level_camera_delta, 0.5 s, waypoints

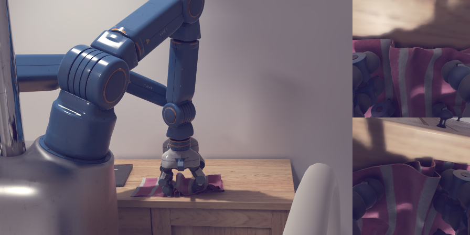R -9 473 1378, -1 100 7, -100 -2 5, 52, tips 0 -39 116, 15 36 117, -15 35 118. L -4 457 1460, 2 100 3, 100 -2 -5, 59, tips 0 42 116, 15 -40 118, -15 -40 118. Camera 496, -1 19 98, 100 5 0

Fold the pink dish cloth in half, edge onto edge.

R501504500500500501501t500499500i500500500m500500499 L501484504500500501506t500502500i500497500m500496500
